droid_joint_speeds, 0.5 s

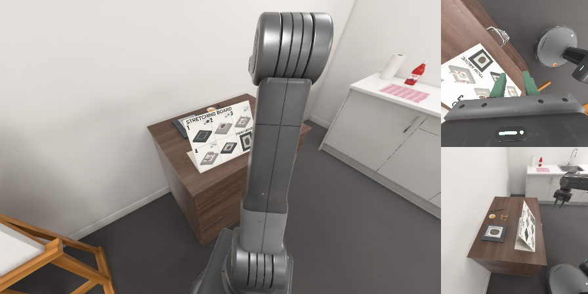R joints -17 30 71 0 79 84, 570 88 331, 0 0 -100, -92 -39 0, 34. Torso joints 545. Base. Head 22 42. Camera -92 32 743, 69 28 -67, 38 -93 0

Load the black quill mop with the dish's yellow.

[0.00, 0.00, 0.00, 0.00, 0.00, 0.00, 0.69, 0.000, 0.191, -0.256, 0.533, 0.00, 0.00]
